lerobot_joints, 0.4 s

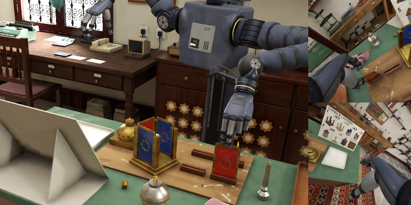R joints -13 136 28 121 102 -50 57, 473 -243 1155, 0 0 -100, 100 0 0, 96, tips 15 -12 123, 21 106 124, 4 106 125, -13 107 122, -28 104 102. L joints 113 78 -122 110 59 -58 62, 524 426 959, 1 0 -100, -95 -32 -1, 26, tips 15 -26 125, 24 -68 126, 6 -68 125, -10 -40 66, -22 -39 59. Torso joints 680. Base. Camera 1367 899 1433, -68 -63 -37, -69 72 4
{"right_j1.pos": -13.0, "right_j2.pos": 135.8, "right_j3.pos": 27.5, "right_j4.pos": 120.9, "right_j5.pos": 101.8, "right_j6.pos": -50.2, "right_j7.pos": 56.7, "right_grip.pos": 100, "right_thumb_x.pos": 15.0, "right_thumb_y.pos": -11.9, "right_thumb_z.pos": 123.1, "right_index_x.pos": 21.1, "right_index_y.pos": 105.6, "right_index_z.pos": 124.2, "right_middle_x.pos": 4.0, "right_middle_y.pos": 106.2, "right_middle_z.pos": 125.3, "right_ring_x.pos": -12.5, "right_ring_y.pos": 106.7, "right_ring_z.pos": 121.6, "right_little_x.pos": -28.1, "right_little_y.pos": 104.3, "right_little_z.pos": 102.2, "left_j1.pos": 112.8, "left_j2.pos": 77.9, "left_j3.pos": -121.7, "left_j4.pos": 109.7, "left_j5.pos": 58.8, "left_j6.pos": -57.8, "left_j7.pos": 61.6, "left_grip.pos": 27, "left_thumb_x.pos": 15.3, "left_thumb_y.pos": -26.4, "left_thumb_z.pos": 124.7, "left_index_x.pos": 23.6, "left_index_y.pos": -67.6, "left_index_z.pos": 125.9, "left_middle_x.pos": 6.2, "left_middle_y.pos": -67.6, "left_middle_z.pos": 125.4, "left_ring_x.pos": -10.3, "left_ring_y.pos": -40.4, "left_ring_z.pos": 66.3, "left_little_x.pos": -21.8, "left_little_y.pos": -39.2, "left_little_z.pos": 59.3, "t1.pos": 679.9, "forward.pos": 0.0, "left.pos": 0.0, "turn_left.pos": 0.0}

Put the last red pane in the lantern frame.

{"right_j1.pos": -13.1, "right_j2.pos": 135.9, "right_j3.pos": 27.5, "right_j4.pos": 120.8, "right_j5.pos": 101.9, "right_j6.pos": -50.2, "right_j7.pos": 56.6, "right_grip.pos": 100, "right_thumb_x.pos": 14.9, "right_thumb_y.pos": -11.9, "right_thumb_z.pos": 123.1, "right_index_x.pos": 21.1, "right_index_y.pos": 105.6, "right_index_z.pos": 124.3, "right_middle_x.pos": 3.9, "right_middle_y.pos": 106.2, "right_middle_z.pos": 125.3, "right_ring_x.pos": -12.6, "right_ring_y.pos": 106.7, "right_ring_z.pos": 121.6, "right_little_x.pos": -28.2, "right_little_y.pos": 104.3, "right_little_z.pos": 102.2, "left_j1.pos": 110.6, "left_j2.pos": 77.2, "left_j3.pos": -122.3, "left_j4.pos": 109.1, "left_j5.pos": 57.3, "left_j6.pos": -56.4, "left_j7.pos": 62.2, "left_grip.pos": 18, "left_thumb_x.pos": 15.3, "left_thumb_y.pos": -31.9, "left_thumb_z.pos": 124.7, "left_index_x.pos": 23.6, "left_index_y.pos": -61.1, "left_index_z.pos": 125.9, "left_middle_x.pos": 6.2, "left_middle_y.pos": -63.1, "left_middle_z.pos": 125.4, "left_ring_x.pos": -10.4, "left_ring_y.pos": -40.5, "left_ring_z.pos": 65.6, "left_little_x.pos": -21.5, "left_little_y.pos": -39.5, "left_little_z.pos": 59.1, "t1.pos": 679.8, "forward.pos": 0.0, "left.pos": 0.0, "turn_left.pos": 0.0}
